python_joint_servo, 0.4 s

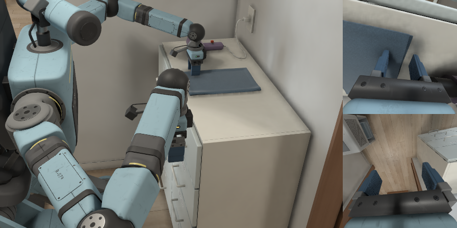R joints 102 71 -80 134 -72 102 -115, 380 -330 1082, 0 0 -100, 0 100 0, 94. L joints 89 59 -99 92 89 -81 33, 625 439 881, 0 0 -100, 0 100 0, 49. Torso joints 214. Camera 216 -1152 1729, 16 82 -55, 98 -18 2
right.servo_j([1.773, 1.243, -1.394, 2.345, -1.261, 1.784, -2.000])
right.gripper.move(0.094)
left.servo_j([1.548, 1.031, -1.720, 1.601, 1.553, -1.406, 0.575])
left.gripper.move(0.049)
torso.move(0.214)

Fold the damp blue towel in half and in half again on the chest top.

right.servo_j([1.772, 1.242, -1.395, 2.345, -1.263, 1.783, -2.000])
left.servo_j([1.543, 1.020, -1.724, 1.609, 1.549, -1.395, 0.594])
left.gripper.move(0.017)
